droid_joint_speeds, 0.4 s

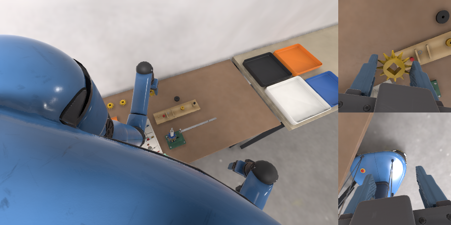R joints 0 -23 131 0 -100 -2, 315 -213 998, 13 1 -99, 5 -100 0, 70. L joints 25 9 100 1 -101 -4, 478 395 999, 13 5 -99, 34 -94 0, 56. Torso joints 843. Base. Camera 84 32 1748, 39 23 -89, 51 -86 0

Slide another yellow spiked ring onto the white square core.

[0.00, 0.00, 0.00, 0.00, 0.00, 0.00, 0.26, -0.34, -0.25, 0.52, 0.02, -0.21, -0.15, 0.47, 0.000, 0.000, 0.000, 0.000]
